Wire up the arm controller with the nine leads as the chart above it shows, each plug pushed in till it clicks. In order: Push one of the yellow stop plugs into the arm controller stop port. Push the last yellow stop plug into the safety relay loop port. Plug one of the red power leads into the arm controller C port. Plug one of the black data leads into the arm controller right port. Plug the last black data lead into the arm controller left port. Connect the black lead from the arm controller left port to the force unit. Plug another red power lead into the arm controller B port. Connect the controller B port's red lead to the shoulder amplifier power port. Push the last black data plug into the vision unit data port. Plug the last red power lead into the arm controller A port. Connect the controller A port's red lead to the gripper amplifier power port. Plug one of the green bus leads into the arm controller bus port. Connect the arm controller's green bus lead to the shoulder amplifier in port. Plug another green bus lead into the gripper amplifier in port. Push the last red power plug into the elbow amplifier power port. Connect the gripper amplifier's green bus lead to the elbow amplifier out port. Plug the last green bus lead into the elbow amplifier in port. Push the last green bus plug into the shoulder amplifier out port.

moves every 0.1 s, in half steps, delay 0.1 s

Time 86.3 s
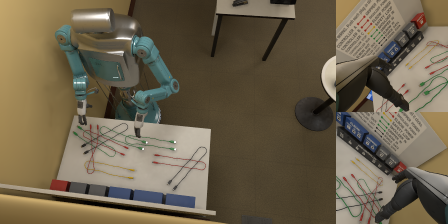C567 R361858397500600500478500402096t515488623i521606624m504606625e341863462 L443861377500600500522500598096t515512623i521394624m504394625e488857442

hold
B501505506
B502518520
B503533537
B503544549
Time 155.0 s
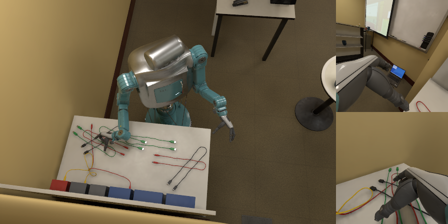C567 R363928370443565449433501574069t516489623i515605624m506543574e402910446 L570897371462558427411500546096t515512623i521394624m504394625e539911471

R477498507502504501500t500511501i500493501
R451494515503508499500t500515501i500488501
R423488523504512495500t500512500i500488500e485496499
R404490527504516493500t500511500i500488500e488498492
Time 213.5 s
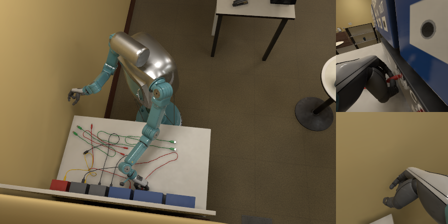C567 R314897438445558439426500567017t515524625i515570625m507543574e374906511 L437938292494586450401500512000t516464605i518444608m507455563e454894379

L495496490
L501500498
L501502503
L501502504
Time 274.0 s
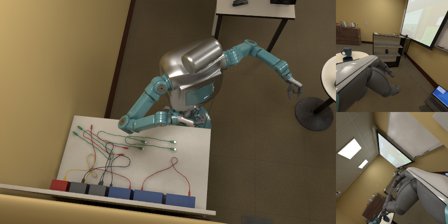C567 R526810378582497557557501418013t517527607i518567607m507543574e419860385 L690886432497564423400500504017t515475624i515431625m506457574e626878527

R418548485489506515500e474556565
R415558482491508514500e501582561
R405566481491508514500
R401572482492510516500
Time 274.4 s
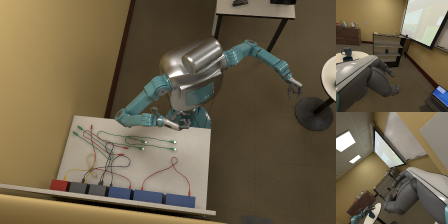C567 R508822374585510551552499414013t517527607i518567607m507543574e416874399 L690887432497564423400500504017t515475624i515431625m506457574e626878527

R400574483492510516500
R400574483492510518500
R403576482492510518500
R403576482494510519500
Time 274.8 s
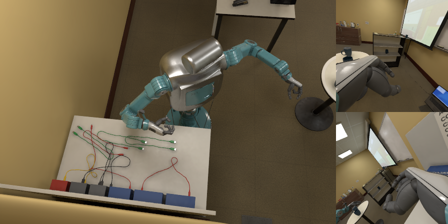C567 R487838371587524543545499411013t517527607i518567607m507543574e419886412 L690887432497564423400500504017t515475624i515431625m506457574e626878527

R400576483494512519500e498516556
R401576482493512521500e493508552
R403576482493512521500
R403578482496512520500
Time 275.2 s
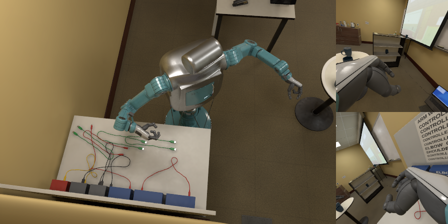C567 R466853367586539534538499407013t517527607i518567607m507543574e419889422 L690886432497564423400500504017t515475624i515431625m506457574e626878527

R403578482496512520500
R402578484495512521500e483488539
R402578484495512521500e478482539
R402578484497512522500e484482530
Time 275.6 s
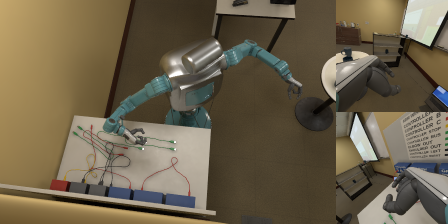C567 R445869363582552525530499405013t517527607i518567607m507543574e416887429 L690887432497564423400500504017t515475624i515431625m506457574e626879527

R405578483497512520500e480476529
R406578483496512520500e480478523
R406578483495512521500
R406578483497514522500
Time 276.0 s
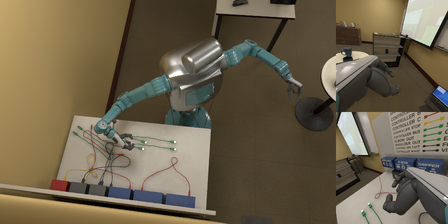C567 R425886359575564516522499402013t517527607i518567607m507543574e413883433 L690887432497564423400500504017t515475624i515431625m506457574e626879527

R408580484497512520500
R410582485497512520500
R410584485499512521500
R412586485500512519500
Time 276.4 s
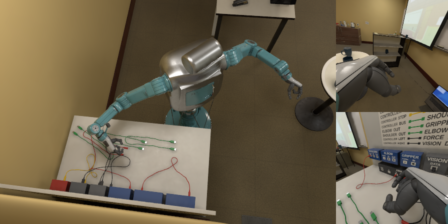C567 R405903355567574509514499401013t517527607i518567607m507543574e411881429 L690887432497564424400500504017t515475624i515431625m506457574e626879527

R417588485500510519500
R430588487499510516500
R447584489499508515500
R471572492500506513500
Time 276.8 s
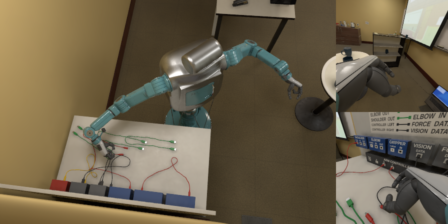C567 R390921352559581504508499400013t517527607i518567607m507543574e410877421 L690887432497564424400500504017t515475624i515431625m506457574e626879527

R495556496501504509500
R504536499
R504514501
hold
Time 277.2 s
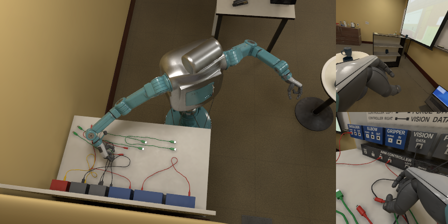C567 R389929352556583504506500400013t517527607i518567607m507543574e411879419 L690887432497564424400500504017t515475624i515431625m506457574e626879527

hold
R518504502496500501500t500502499i500499500
R536510506492498499500m500500499
R540526507489498501500t501506498i501495498m500500497
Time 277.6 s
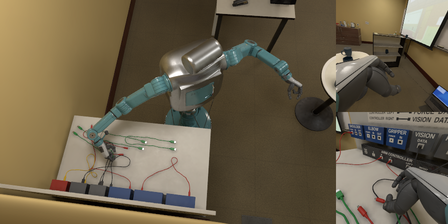C567 R393930352556583502507497400011t517528606i518566607m507543574e413883423 L690887432497564424400500504017t515475624i515431625m506457574e626879527

R534538505489498501500t500501500i500499500m499500500
R520546503492498499500t501504499i501496499m500500498
R508546503t500498501i499502501m500500502
R502540501498500499500
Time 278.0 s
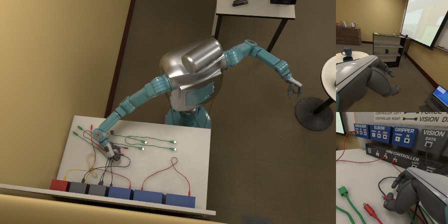C567 R398939353556583497508492401007t518532605i518563607m506543573e417888425 L690887432497564424400500504017t515475624i515431625m506457574e626879527

R500534500i499502501
R500526500
R500520500
hold
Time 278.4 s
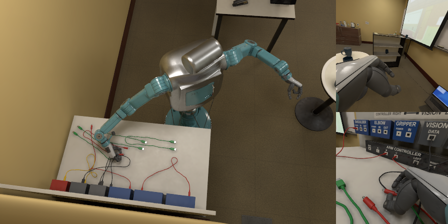C567 R398945353556583497508491401010t518529606i517565608m506543574e418888421 L690887432497564424400500504017t515475624i515431625m506457574e626879527

hold
hold
hold
Rt500505500i501495500
R500502500
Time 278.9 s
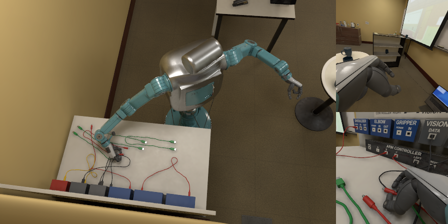C567 R398945353556583497508491401009t518530606i518565608m506543574e418888421 L690887432497564424400500504017t515475624i515431625m506457574e626879527

Ri501495500
Rt499499500i500495500
Rt499496500i500495500
Ri500495500
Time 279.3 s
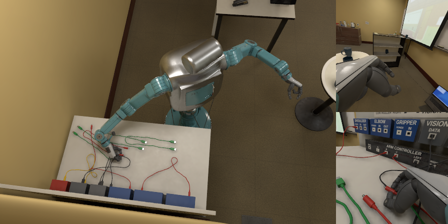C567 R398945353556583497508491401003t518532606i518558608m506543574e418888421 L690887432497564424400500504017t515475624i515431625m506457574e626879527

Ri501495500
Rt499499500i500499499
Rt500508498i501493496m500500498
Rt501516494i503487491m500500497
